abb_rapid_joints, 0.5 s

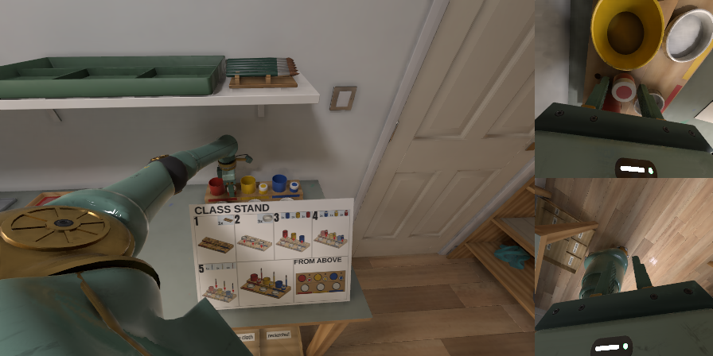R joints 40 59 -49 127 102 -119 97, 361 -270 142, 5 0 -100, 0 -100 0, 30. L joints 58 51 -53 37 98 -91 -32, 487 585 59, 0 0 -100, -64 -77 0, 50. Torso joints 381. Base. Head 41 39. Camera 116 57 629, 58 51 -63, 66 -75 0
T_ROB_R: MoveAbsJ [40.1,58.6,-49.2,127.3,101.9,-118.8,96.7], vmax, fine, tool0;
T_ROB_R: g_MoveTo 29.8;
T_ROB_L: MoveAbsJ [57.7,50.9,-52.5,37.2,98.1,-91.1,-31.6], vmax, fine, tool0;
T_ROB_L: g_MoveTo 50.5;
Set_torso [381.0];
Set_base [0.0,0.0,0.0];
Set_head [41.3,39.0];

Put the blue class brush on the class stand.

T_ROB_L: MoveAbsJ [57.7,52.3,-52.3,39.9,98.7,-92.6,-29.6], vmax, fine, tool0;
